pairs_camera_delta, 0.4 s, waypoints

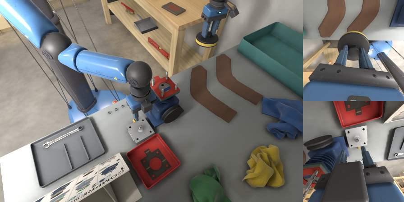R -36 50 685, 0 57 82, -85 43 -30, 48. L 264 -315 804, 0 57 82, -93 31 -21, 36. Base. Camera 1589, 0 -57 -82

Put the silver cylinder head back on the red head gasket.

R: position x=-13 y=+48 z=+44 rotation rx=-0.5 ry=+0.1 rz=+0.0 grip=-1 | L: position x=-1 y=+0 z=-1 rotation rx=+0.3 ry=-0.1 rz=+0.0 grip=-36 | base forward=+0 left=+0 turn_left=+0.0
